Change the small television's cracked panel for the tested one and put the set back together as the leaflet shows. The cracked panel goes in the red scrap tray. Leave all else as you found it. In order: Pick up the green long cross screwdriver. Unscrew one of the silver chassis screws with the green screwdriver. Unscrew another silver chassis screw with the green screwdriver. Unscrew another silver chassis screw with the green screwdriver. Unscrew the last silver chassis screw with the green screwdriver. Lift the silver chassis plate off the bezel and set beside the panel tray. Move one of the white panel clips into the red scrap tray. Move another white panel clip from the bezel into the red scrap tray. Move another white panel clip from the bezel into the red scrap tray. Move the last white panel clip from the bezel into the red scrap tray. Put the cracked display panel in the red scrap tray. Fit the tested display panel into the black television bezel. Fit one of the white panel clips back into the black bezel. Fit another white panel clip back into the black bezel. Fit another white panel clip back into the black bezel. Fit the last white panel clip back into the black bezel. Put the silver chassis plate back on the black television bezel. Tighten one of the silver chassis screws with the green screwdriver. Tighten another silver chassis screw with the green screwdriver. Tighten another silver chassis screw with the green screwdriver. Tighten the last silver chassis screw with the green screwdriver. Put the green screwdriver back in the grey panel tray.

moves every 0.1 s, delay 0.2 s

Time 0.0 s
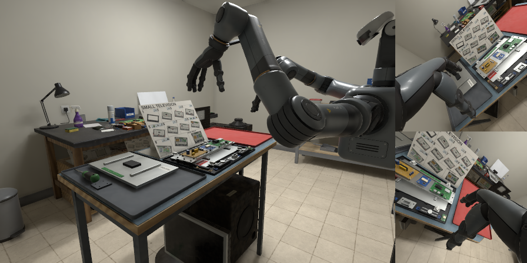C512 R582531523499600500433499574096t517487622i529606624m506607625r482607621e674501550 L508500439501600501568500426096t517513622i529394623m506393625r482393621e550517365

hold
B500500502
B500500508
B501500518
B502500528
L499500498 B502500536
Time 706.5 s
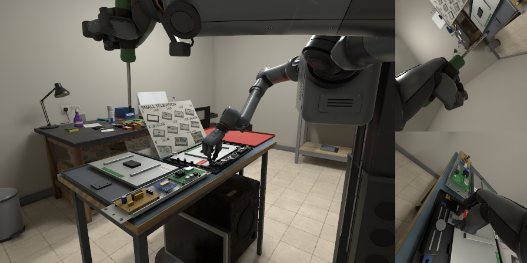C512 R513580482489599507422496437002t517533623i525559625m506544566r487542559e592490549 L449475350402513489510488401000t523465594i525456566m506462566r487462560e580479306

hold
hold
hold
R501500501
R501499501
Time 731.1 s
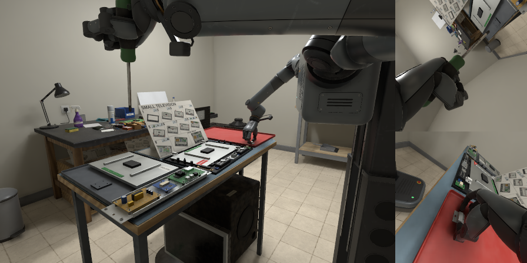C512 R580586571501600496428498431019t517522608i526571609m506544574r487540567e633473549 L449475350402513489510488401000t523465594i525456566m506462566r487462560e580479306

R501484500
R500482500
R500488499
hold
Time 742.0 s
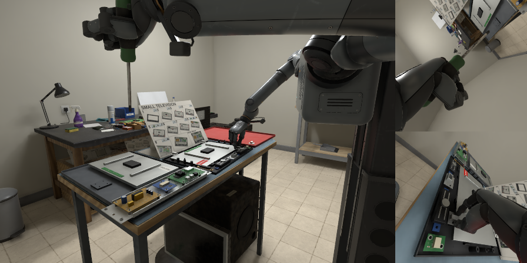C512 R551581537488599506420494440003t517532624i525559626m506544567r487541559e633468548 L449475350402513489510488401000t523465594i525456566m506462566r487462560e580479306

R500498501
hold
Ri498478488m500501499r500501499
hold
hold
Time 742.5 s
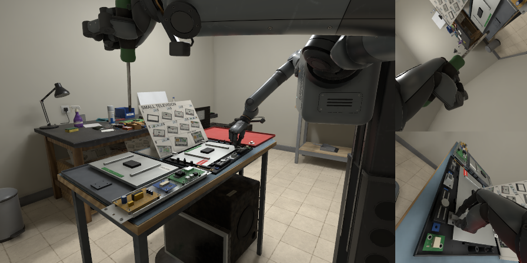C512 R551580538488599506420494440000t515535623i524555624m506544564r487542557e633468548 L449475350402513489510488401000t523465594i525456566m506462566r487462560e580479306

R500499501t506522492i499481491
R500498501t505518494i499485493
R500498501t505514495i499488495
Rt504512496i499490496
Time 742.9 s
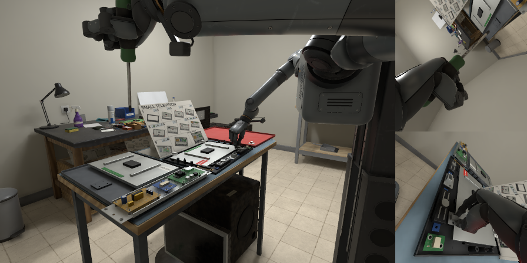C512 R551580538488599506420494440000t514535623i524555624m506545564r486543556e633468548 L449475350402513489510488401000t523465594i525456566m506462566r487462560e580479306

R500499500t503508498i499492498
Rt503504499i500496499r500500501
Rt503503500i500497499m500500502r500499502
Rm500499503r500499503
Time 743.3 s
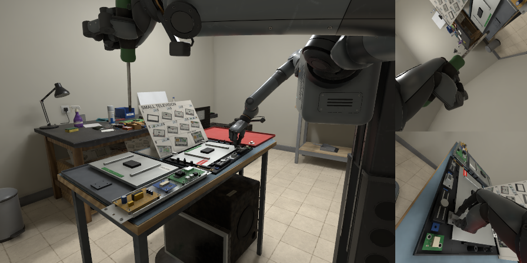C512 R551579538488599506420494440000t515535623i524557625m506545564r486543556e633467548 L449475350402513489510488401000t523465594i525456566m506462566r487462560e580479306

Rt502503499m500499504r500499503
Rr500499503
hold
hold
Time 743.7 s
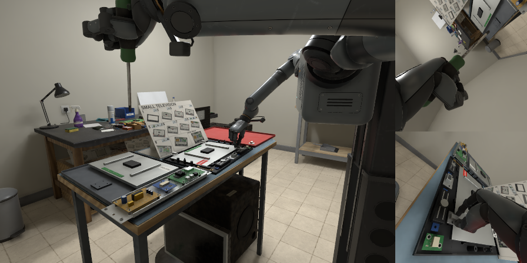C512 R551579538488599506420494440000t517535624i524558625m506544566r487542559e633467548 L449475350402513489510488401000t523465594i525456566m506462566r487462560e580479306

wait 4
R500499500
R499498500
R499497500
R501496501
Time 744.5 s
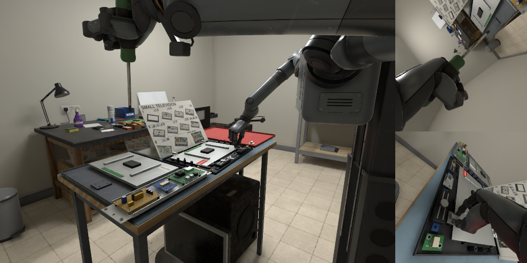C512 R551579538488599506421494440000t517534623i524557625m506544568r487541561e633467548 L449475350402513489510488401000t523465594i525456566m506462566r487462560e580479306

R502493502
R502491505
R505493513
R509495523499499501500
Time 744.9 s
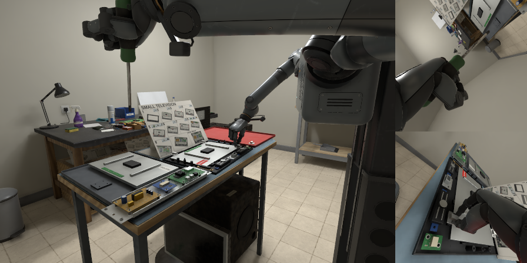C512 R551577538488599506421494440000t517534623i524557625m506544568r487541561e634465547 L449476350402513489510488401000t523465594i525456566m506462566r487462560e580479306

R513498531
R514499534499499502500
R511500525t500503500m500500501
R506500514499499501500
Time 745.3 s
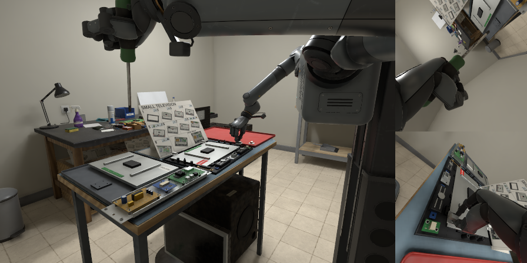C512 R554575547487599506421493439000t517534623i524557625m506544568r487541561e635463546 L449476350402513489510488401000t523465594i525456566m506462566r487462560e580479306

R504501509
R503500509
R503500509
R503500509
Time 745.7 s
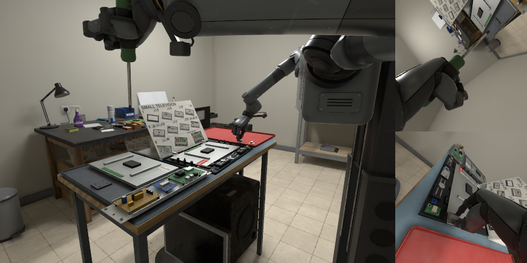C512 R558575555485599504422491438000t516534624i524557625m506544569r487541561e635464547 L449475350402513489510488401000t523465594i525456566m506462566r487462560e580479306

R504501508
R504501509500499501500e502504501
R505501512e506509500
R510502522499500501500e509514500
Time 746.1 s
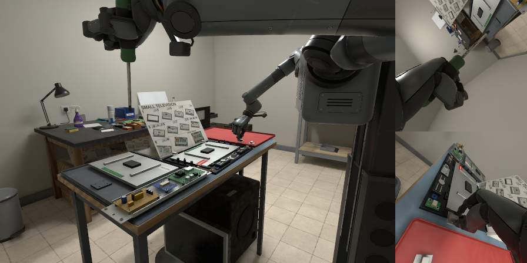C512 R559575559485599504422491438000t516534624i524557625m506544569r487541561e635464547 L449475350402513489510488401000t523465594i525456566m506462566r487462560e580479306

R514503532499500501500
R512504531499500501500
R506505523499499501500
R504507517e505519501
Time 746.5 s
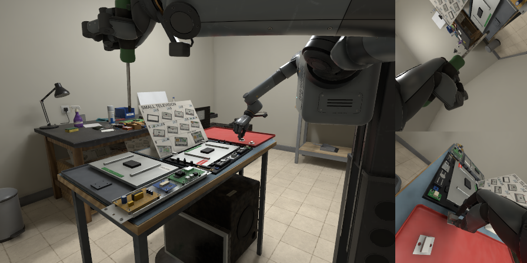C512 R563576568484599503423489437000t516534624i524557625m506544569r487541561e637469547 L449476350402513489510488401000t523465594i525456566m506462566r487462560e580479306

R503507513e506519500
R503508511e503516500
R502507509e502514500
R501506505e503511499
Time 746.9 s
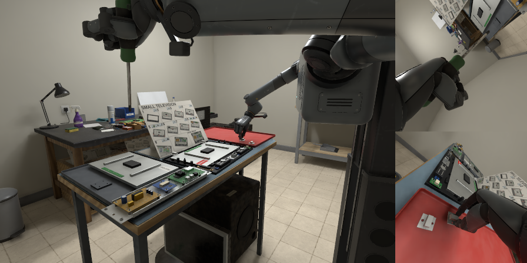C512 R565579576483598502423488437000t516534624i524557625m506544569r487541561e639478548 L449476350402513489510488401000t523465594i525456566m506462566r487462560e580479306

R501506501e504509499
R500504500e503505500
R500502500e502504500
hold
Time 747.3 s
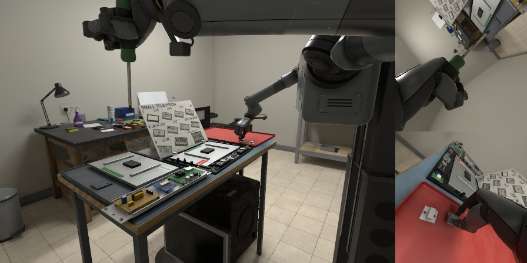C512 R565581579483598502423488437000t516534624i524557625m506544569r487541561e640483547 L449475350402513489510488401000t523465594i525456566m506462566r487462560e579479306

hold
R500499500
hold
R500500500
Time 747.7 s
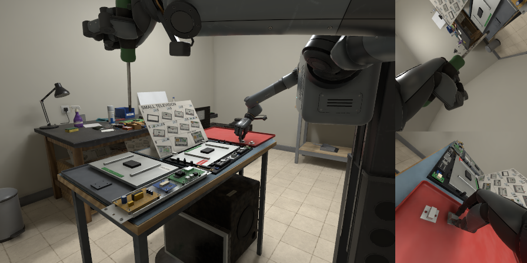C512 R565582579483598502423488437000t516534624i524557625m506544569r487541561e641484547 L449475350402513489510488401000t523465594i525456566m506462566r487462560e580479306

R500501499
R500502499e503504499
R500503500e505507498
Re502506499
R500501500
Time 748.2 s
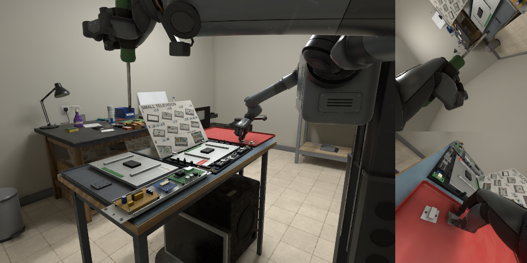C512 R565583578483598502423488437000t516534624i524557625m506544569r487541561e641485547 L449476350402513489510488401000t523464594i525456566m506462566r487462560e580479306

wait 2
Rt502501500i500497499
Rt501500500i500499500
Rt500499500i500501500
Rt500498500i500502500
Rt500497500i500502500
Rt500496500i500503500
Rt500493500i500505500m500500502r500500502
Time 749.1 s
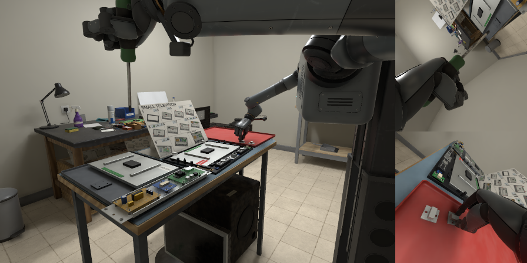C512 R565583578483598502423488437000t516534623i525558625m506544569r487541561e642486547 L449475350402513489510488401000t523464594i525456566m506462566r487462560e580479306

Rt501493501m500500504r500499504
Rt501492501m500500505r500499504
Rr500499504
Rt501493501m500500502
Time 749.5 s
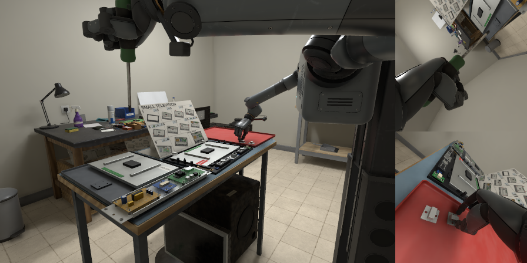C512 R565583578483598502423488437005t516532623i525563625m506544570r487541562e642486547 L449476350402513489510488401000t523464594i525456566m506462566r487462560e580479306

Rm500500501
Rm500500501
hold
hold
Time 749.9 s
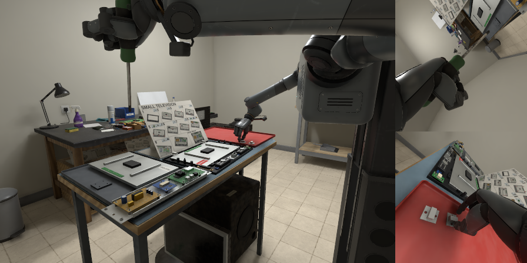C512 R565583578483598502423488437009t517529623i525564625m506544574r487540566e642486547 L449476350402513489510488401000t523465594i525456566m506462566r487462560e580479306

R501499501
R501496501e505499498
R500492500t500496501e506498498
R500489500t500498501e504495499
R499486501t500501500e505493499
